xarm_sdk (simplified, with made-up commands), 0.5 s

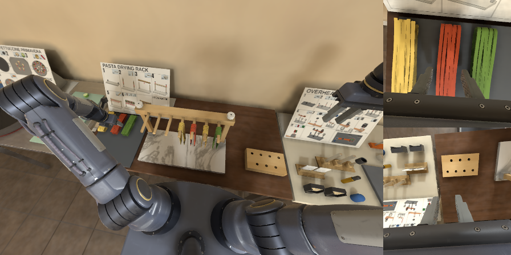R 386 -398 372, 0 0 -100, 0 100 0, 30. L 452 535 43, 31 -1 -95, -2 -100 0, 52. Base. Camera 42 12 731, 55 9 -83, 16 -99 0
right.set_servo_cartesian([385.9, -398.3, 371.7, 179.8, -0.3, -180.0])
right.set_gripper_position(230)
left.set_servo_cartesian([452.3, 535.0, 43.0, -179.9, -17.8, -1.4])
left.set_gripper_position(403)
base.move(0.0, 0.0, 0.0)

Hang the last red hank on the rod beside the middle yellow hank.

right.set_servo_cartesian([385.7, -398.3, 371.8, 179.8, -0.3, -180.0])
left.set_servo_cartesian([452.5, 534.9, 27.2, -179.9, -17.9, -1.3])
left.set_gripper_position(256)
base.move(0.0, 0.1, 0.0)
